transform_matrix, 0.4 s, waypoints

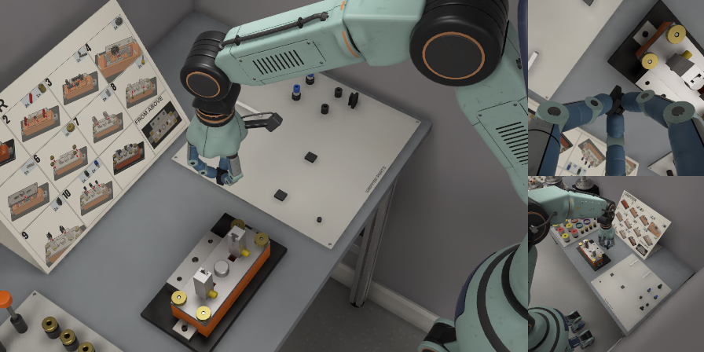R 507 145 165, 0 -1 -100, -18 98 -1, 11, tips 0 -13 146, 13 7 146, -11 6 147. Base. Camera 47 704 1153, 32 -49 -81, -83 -56 0
matrix: -0.983 -0.185 0.003 0.507 -0.185 0.983 -0.009 0.145 -0.001 -0.009 -1.000 0.165; gripper: 0.011; thumb: 0.000 -0.013 0.146; index: 0.013 0.007 0.146; middle: -0.011 0.006 0.147
base: 0.000 0.000 0.000

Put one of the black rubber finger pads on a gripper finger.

matrix: -0.997 -0.079 -0.003 0.457 -0.079 0.997 0.000 0.244 0.003 0.001 -1.000 0.170; gripper: 0.000; thumb: 0.000 -0.007 0.143; index: 0.005 0.004 0.142; middle: -0.002 0.001 0.141
